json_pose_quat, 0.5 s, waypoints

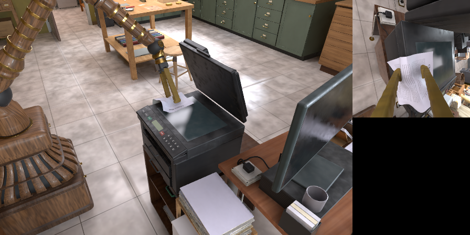R 871 -415 833, 0 -59 -81, 1 -81 59, 73. Camera 311 -1480 1585, 38 71 -59, 87 -49 -3
{"arm": {"position": [0.871, -0.415, 0.833], "rotation": [0.308, 0.951, 0.004, 0.001], "gripper": 0.073}}

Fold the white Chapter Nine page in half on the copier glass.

{"arm": {"position": [0.871, -0.421, 0.825], "rotation": [0.342, 0.940, 0.004, -0.002], "gripper": 0.068}}
